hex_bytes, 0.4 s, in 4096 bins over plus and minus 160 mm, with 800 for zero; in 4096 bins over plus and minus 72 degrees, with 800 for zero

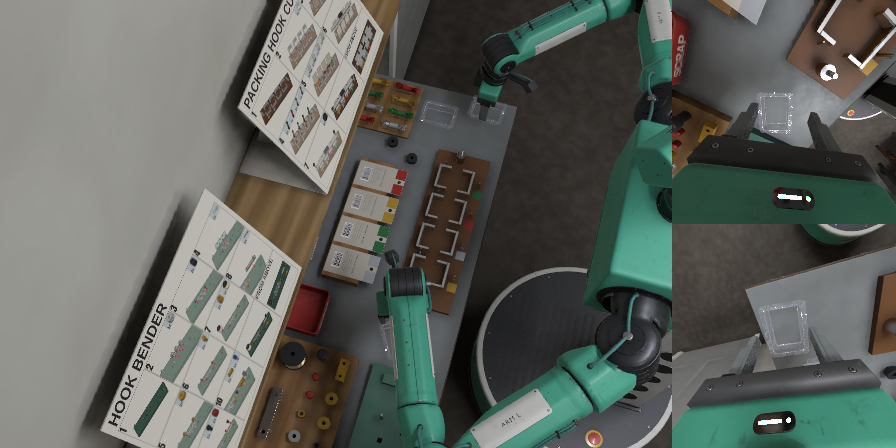R 316 1722 1113, 0 100 0, -37 0 -93, 74. L 75 1687 535, 0 100 0, 100 0 8, 74. Base. Camera 1755, -4 91 41, 100 4 0

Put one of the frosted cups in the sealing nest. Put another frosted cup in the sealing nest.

8008047FE80080080053C6AB77A9897F97FC72053C800800800
